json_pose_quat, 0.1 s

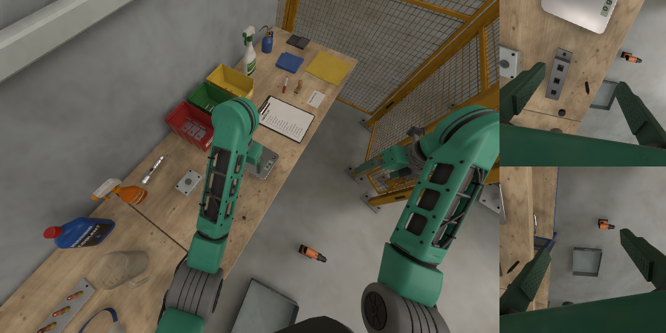R 302 -456 1225, 2 1 -100, -40 -92 -2, 104. L 470 -64 1197, 0 -5 -100, -70 -71 4, 104. Base. Camera 253 -16 1731, 35 -11 -93, -29 -96 0
{"right": {"position": [0.302, -0.456, 1.225], "rotation": [0.007, -0.979, 0.204, -0.011], "gripper": 0.104}, "left": {"position": [0.470, -0.064, 1.197], "rotation": [0.024, 0.924, -0.381, 0.010], "gripper": 0.104}, "base": [0.000, 0.000, 0.000]}

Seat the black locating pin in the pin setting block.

{"right": {"position": [0.298, -0.432, 1.215], "rotation": [0.007, -0.982, 0.187, -0.011]}, "left": {"position": [0.459, -0.043, 1.194], "rotation": [0.006, 0.929, -0.369, 0.013]}}
